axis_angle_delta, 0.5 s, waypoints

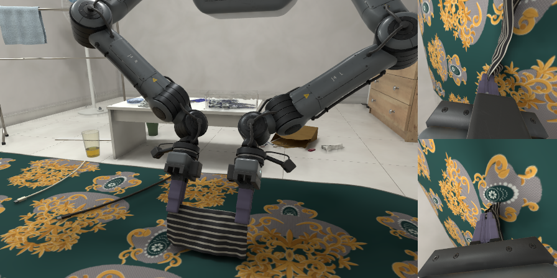R 425 -89 236, 58 -3 -81, -81 4 -58, 3. L 432 74 238, 58 -3 -81, -81 3 -58, 3. Base. Camera 977 156 584, -92 -26 -29, -27 96 -1

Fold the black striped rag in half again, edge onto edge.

right position: -9.7 0.4 -4.5; rotation: -0.05 -1.00 0.00 4.3; gripper: 0.6
left position: -9.6 0.5 -4.5; rotation: -0.03 -1.00 -0.03 4.4; gripper: 0.6
